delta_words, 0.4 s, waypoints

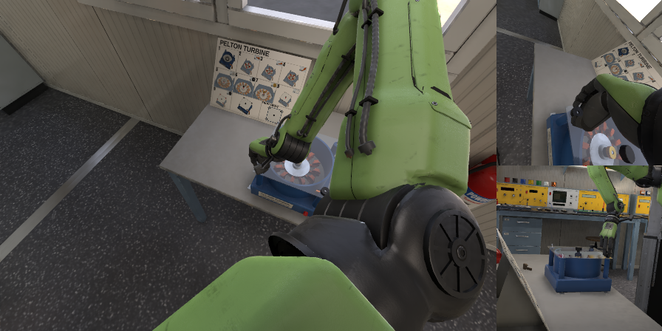R 39 571 364, 5 100 -4, -49 6 87, 17, tips 15 30 124, 24 61 125, 6 62 125, -10 43 55. Base. Head -37 57. Camera 748, 0 84 54, 100 0 0

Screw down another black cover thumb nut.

R near 1 tipaway 1 cw 4 tipleft 1 close 15t501513497i499492498m500492497r500500500 B500500500
